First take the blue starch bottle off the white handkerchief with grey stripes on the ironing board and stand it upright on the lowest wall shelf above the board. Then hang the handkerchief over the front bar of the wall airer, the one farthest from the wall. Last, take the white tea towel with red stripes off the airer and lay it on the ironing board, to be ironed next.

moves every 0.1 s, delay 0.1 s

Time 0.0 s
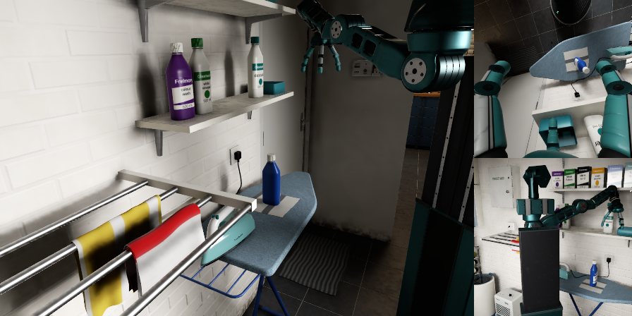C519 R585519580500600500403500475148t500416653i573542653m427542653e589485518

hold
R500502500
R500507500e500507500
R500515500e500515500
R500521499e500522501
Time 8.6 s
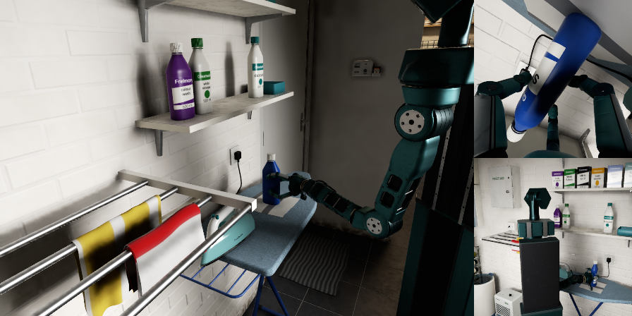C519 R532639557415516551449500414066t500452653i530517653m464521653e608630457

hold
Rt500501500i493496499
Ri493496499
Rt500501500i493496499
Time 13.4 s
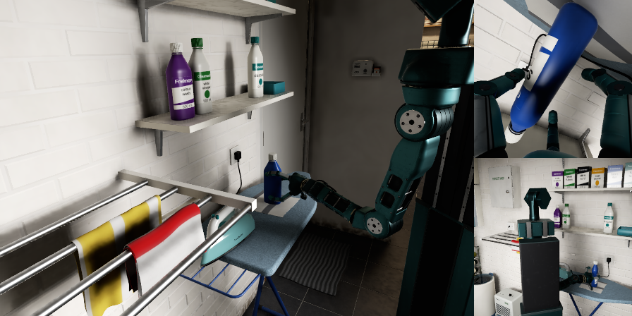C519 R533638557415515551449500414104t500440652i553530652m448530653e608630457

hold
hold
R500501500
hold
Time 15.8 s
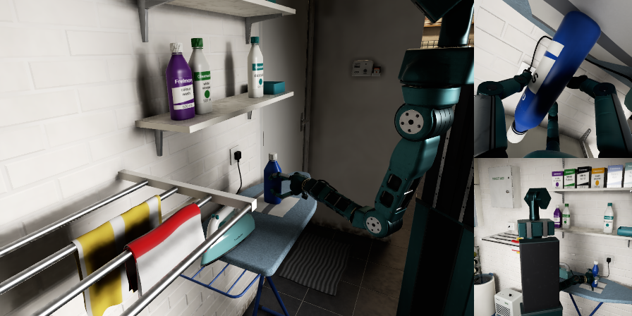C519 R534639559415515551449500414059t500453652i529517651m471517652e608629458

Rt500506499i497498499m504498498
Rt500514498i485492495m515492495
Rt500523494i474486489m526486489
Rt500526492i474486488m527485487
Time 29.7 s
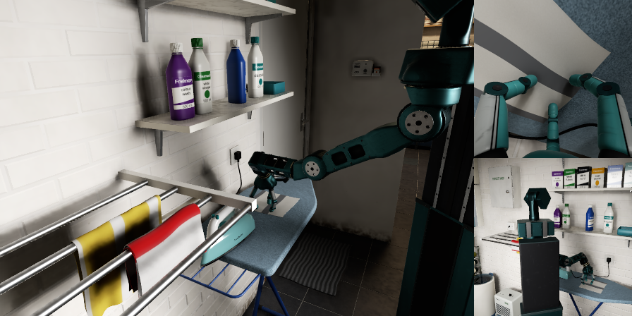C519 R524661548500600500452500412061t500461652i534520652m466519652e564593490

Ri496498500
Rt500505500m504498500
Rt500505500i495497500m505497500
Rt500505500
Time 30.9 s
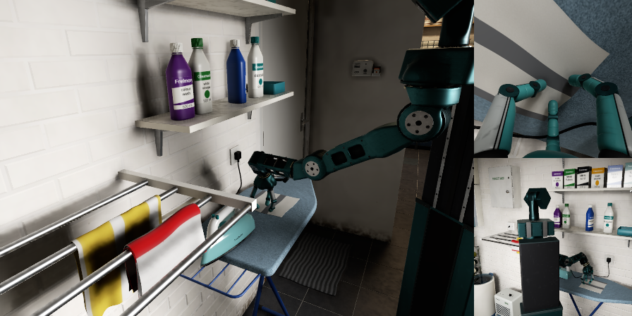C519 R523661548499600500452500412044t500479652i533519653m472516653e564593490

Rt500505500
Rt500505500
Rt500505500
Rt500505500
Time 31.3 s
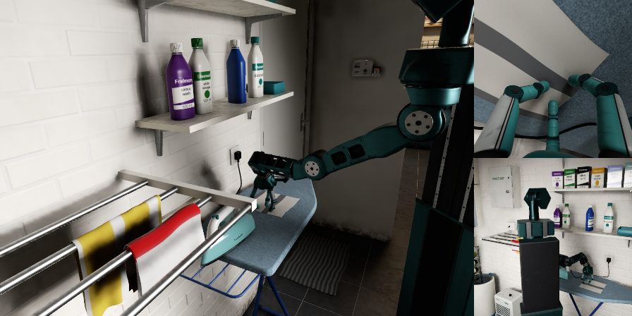C519 R523661548500600500452500412040t500485653i533519652m472516652e564593490

Rt500505500
Rt500506500
Rt500506500
Rt500506499
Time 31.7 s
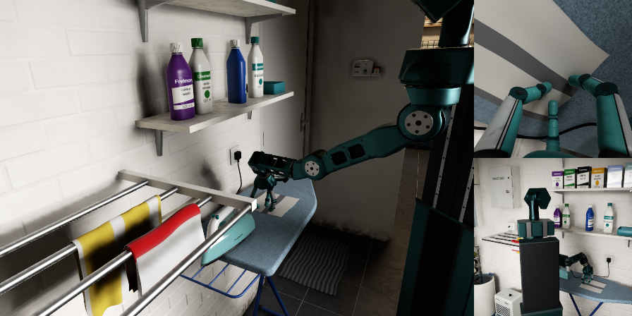C519 R524661549500600500452500412037t500489653i533519653m472516652e564593490

Rt500504498i496497499m504498499
Rt500506496i491495497m509495497
Rt500508495i487492496m513493496
R500504499
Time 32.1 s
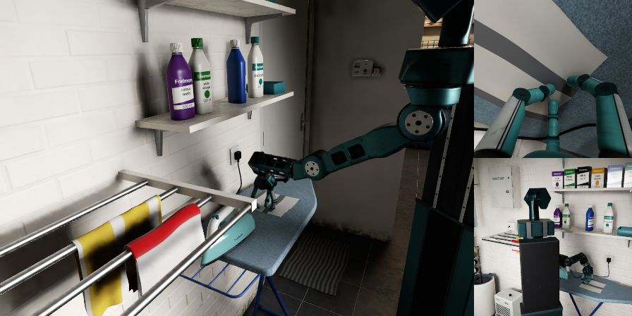C519 R524661548500600500452500412027t500496651i529517651m477513651e564593490

hold
R500499501t500497504i502501503m497502503
Ri502501504m498501504
R500500500t500498504i501501503
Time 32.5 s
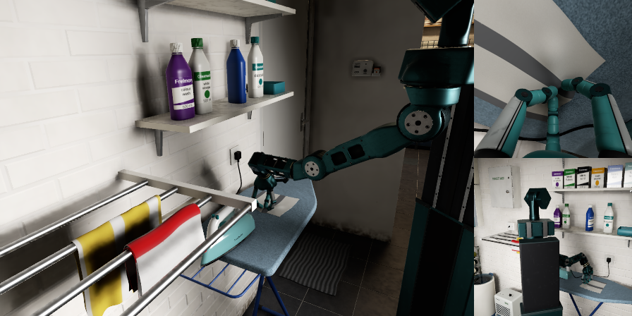C519 R524661548500600500452500412014t500499650i522513650m483510650e564593490

Rt500502501i499499501m501499501
Ri497498501m503498501
Rt500486500i492495500
Rt500474498i496498500m497501500
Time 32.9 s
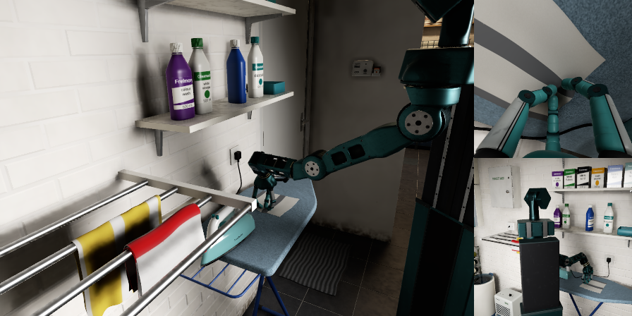C519 R524661549500600500452500412014t500499652i522512652m483510653e564593490

Rt500477499i502501500m491505500
Rt500478500i511506500m484509499
Rt500482501i519511500m477513499
Rt500485501i522513500m477514499
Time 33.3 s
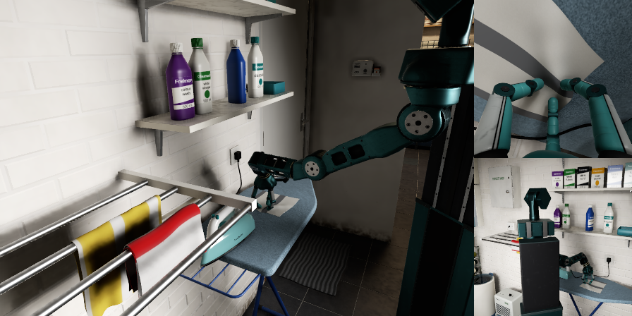C519 R524661549500600500452500412038t500471652i521512652m476514652e564593490

Rt500489501i521512500m480511499
Rt500493500i516509500m487508499
Rm495503500
Rt500504499i494496500m507496501
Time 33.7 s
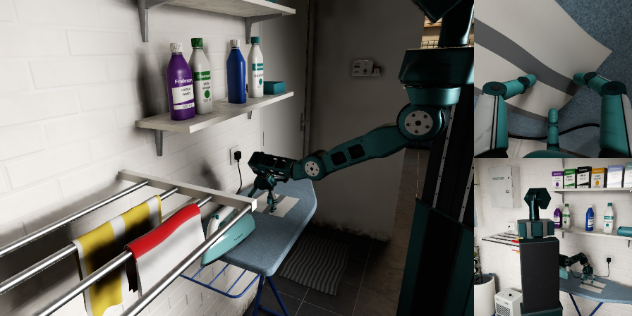C519 R523661548500600500452500412079t500458652i542524651m454527651e564593490

Rt500515497i478487496m522487498
Rt500527492i464479489m536479491
Rt500530488i461477481m540477483
Rt500487503i511507504m493504503
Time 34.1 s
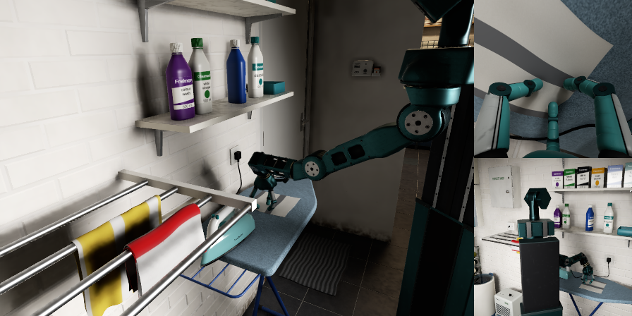C519 R524662548500600500452500412015t500483645i512507643m485509644e564593490

hold
hold
Rt500488503
Rt500494501i509505502m492505502
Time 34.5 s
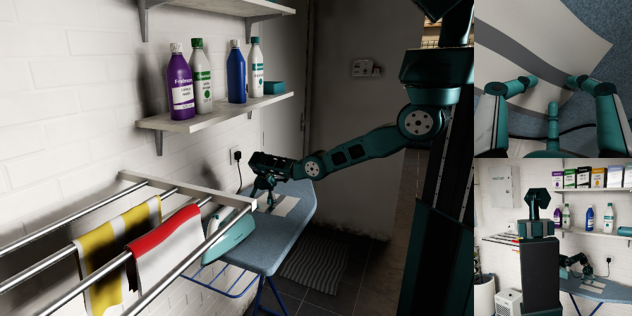C519 R524661549500600500452500412056t500462652i531518652m469518651e564593490

Ri507504501m493504501
R506500499t500496500i508504501
R512498499499499500500t500499500i507504501m494504501
R511498499t500501500
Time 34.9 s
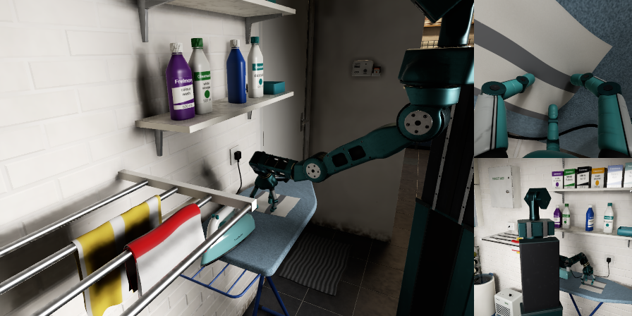C519 R525661548500600500452500412070t500457653i537521653m462522653e565595489

R506498500t500502500i499500500m501500500
Ri497498500m503498500
hold
hold
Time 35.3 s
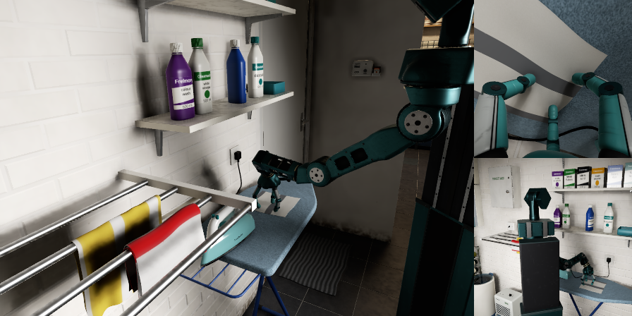C519 R528660548500600499453499412069t500458653i538522653m462522653e568598488

R499502500
R500504500
R500505500
R500507499i499499500
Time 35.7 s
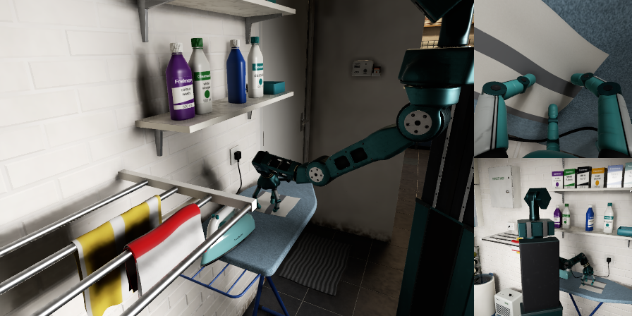C519 R527661548500600499453499412067t500458653i537521653m464521653e567598489

R500508499m501500500
Ri498499500
R500507500
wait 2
Rm501499500
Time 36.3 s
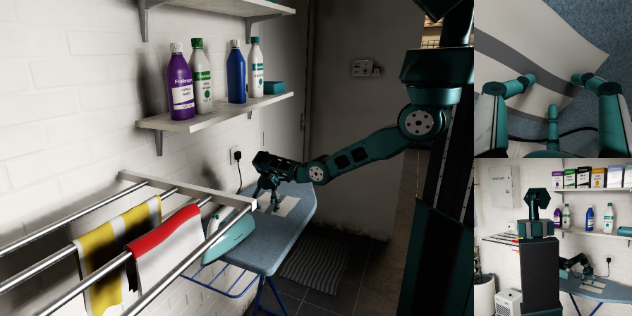C519 R527661548500600499453499412066t500459653i537521652m464521652e567597489

Ri497498500
hold
hold
Rt500505500i495497500m504498500
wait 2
Rt500506500i500500499m504498500
Rt500506500i501500500m504498500
R501506499t500503500
Rt500501499m504498500
R500507498m504498500
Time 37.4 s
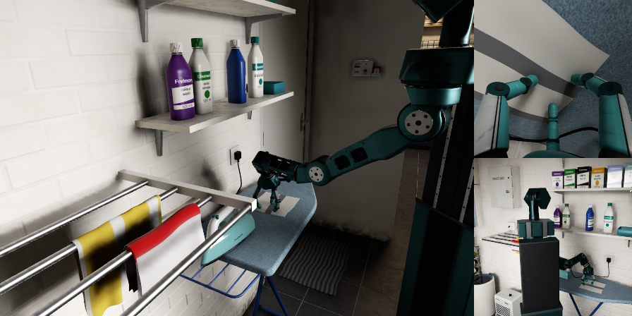C519 R527661549500600500452500412062t500462653i537521652m466519652e567598489

hold
R501507498m504498500
hold
hold
Rt500502500i496498500
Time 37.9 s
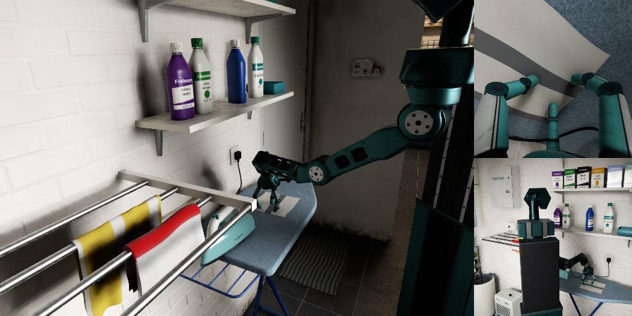C519 R527661549499600499453499412062t500463652i537521652m467519652e567597489

Rt500506499i492495499m508495498
Rt500509498i488493498m512493497
Rt500509498i488493498m512493497
Rt500508499i489493498m509495498
Rt500507499i491495499m506496499
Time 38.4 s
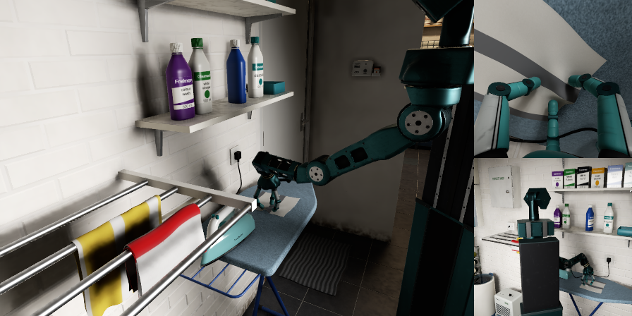C519 R527661548500600499453499412046t500469651i531518651m476514650e567597489

Rt500507499i493496499m505497499
Rt500507499i494497499m504497499
Rt500507499i495497499m504498499
Rt500506499i495497499m504498499
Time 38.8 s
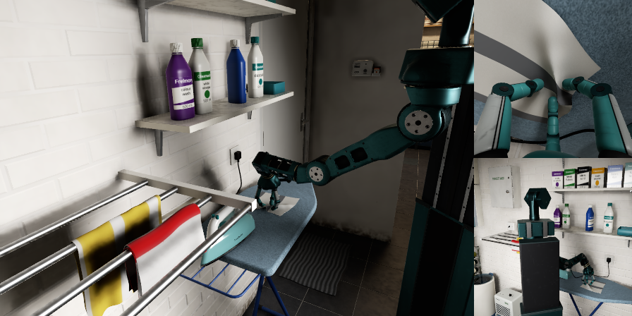C519 R528662549500600500452500412031t500475650i522513650m483510649e567598489

Rt500506499
Ri497498499m503498499
Rt500505499m503499500
Rt500505500i498499500
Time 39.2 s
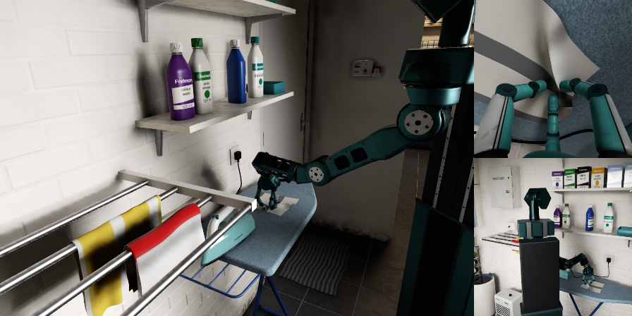C519 R528662549500600500452500412020t500480650i517510649m487508648e567598489

Ri498499500m502499500
Rt500504500i498499500m502499500
Rt500504499i497498499m503498499
Rt500504499
Rt500504499i497498500m502499500
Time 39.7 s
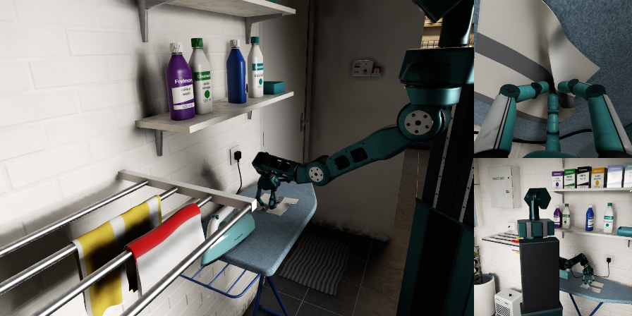C519 R527662549500600500452500412014t500483650i515509648m490506648e567598489

Rm502499500
Rt500503500i498499500
Rt500504500m502499500
Ri498499499
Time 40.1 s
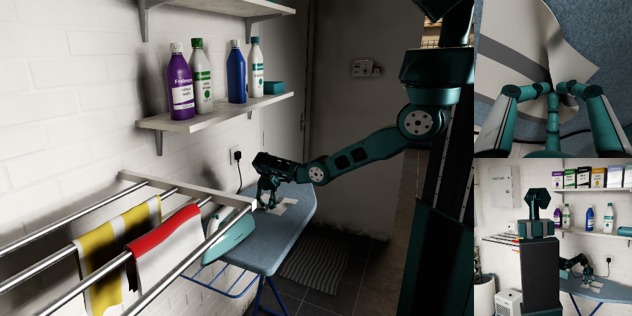C519 R527662549500600500453500412009t500486649i513507649m492505648e567598489

Rt500504499i497498499m502499499
Rt500504499m503499499
hold
hold
Rt500503499i497498499m503498499
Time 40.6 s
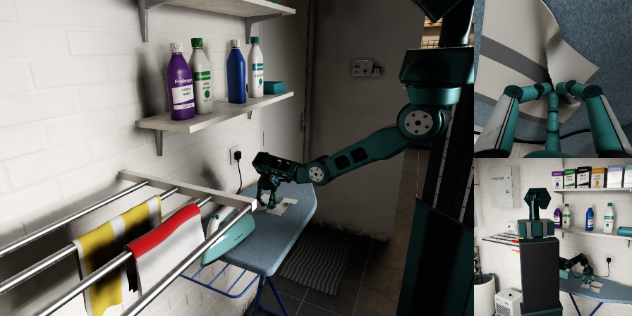C519 R527662549500600500453500412006t500488649i512507649m493504648e567598489

Rt500503499
R500502498
R500500498i496498499
Rt500503500m503498499
hold
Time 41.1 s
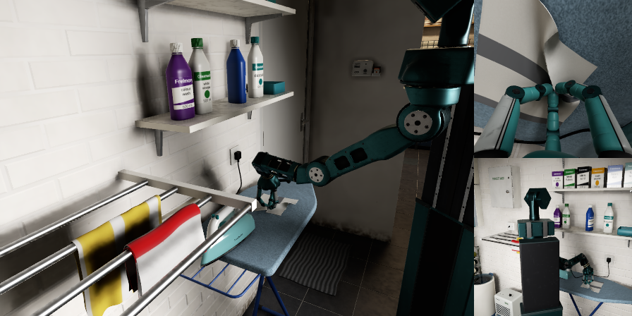C519 R527662548500600499453499412004t500490649i511506649m493504648e567598489

R500500500i496498499m504498499
Rt500503499i496497498m505497498
Ri495497498
hold
Rt500503499
R500495500
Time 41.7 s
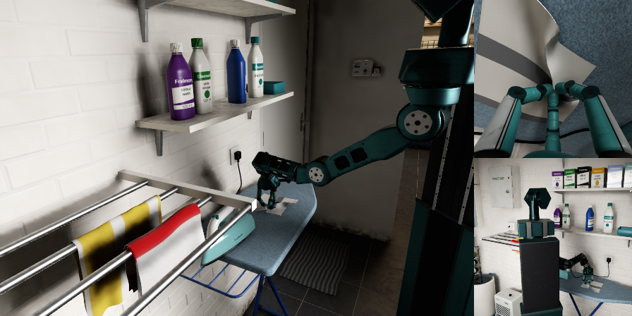C519 R527662548500600499453499412002t500492650i511506650m493504649e567598489

R500487500
R500481500t500503499i494497497m505497497
R500478500
R500475500
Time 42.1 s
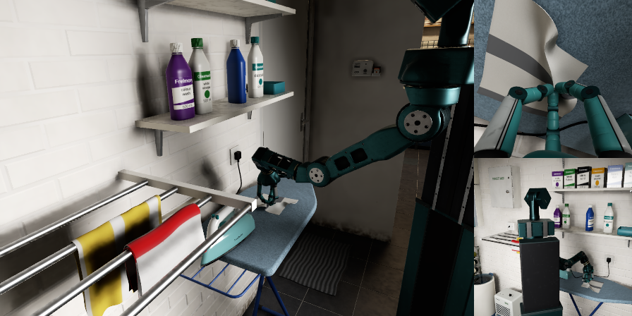C519 R527656548500600499453499412001t500493649i511506650m494503649e568598488

R500472500t500503499
R500465500
R500457500
R500452500m505497497
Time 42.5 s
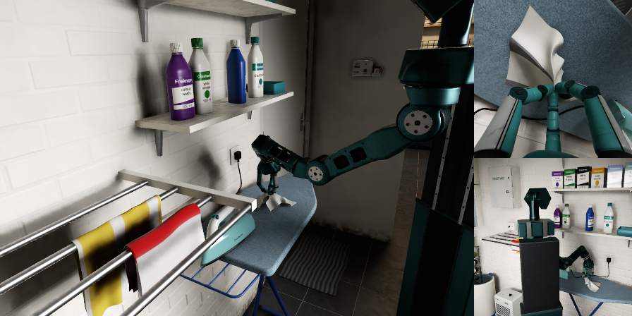C519 R527641548500600499453499412001t500493650i511506650m494503649e567597489

R500450500
R500456500i493496497
R500465500
R500479500
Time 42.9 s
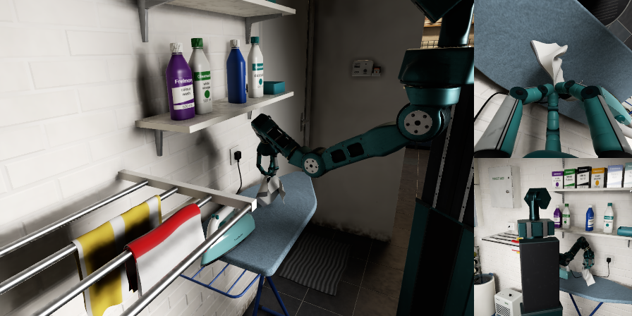C519 R527621548500600500453499412001t500493650i511506650m494503649e564591492

Rt500504498m506497497
hold
hold
hold
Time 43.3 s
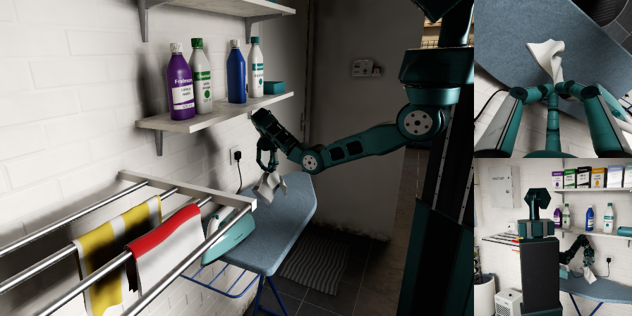C519 R527618548500600499453499412001t500493650i511506650m494503649e563589493

hold
hold
hold
hold
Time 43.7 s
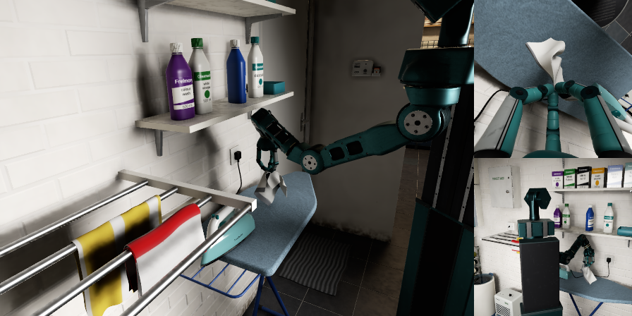C519 R527618548500600499453499412001t500493650i511506650m494503649e563589493

hold
hold
hold
hold
